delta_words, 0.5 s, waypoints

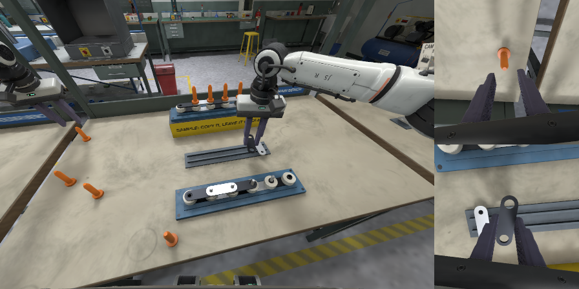R 121 364 364, 0 100 0, -100 0 4, 28. L -579 348 460, -11 97 23, -90 0 -43, 38. Base. Camera 450, 0 72 69, 100 0 0

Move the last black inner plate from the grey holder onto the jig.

R right 33 up 6 near 55 cw 32 close 11 B500500500
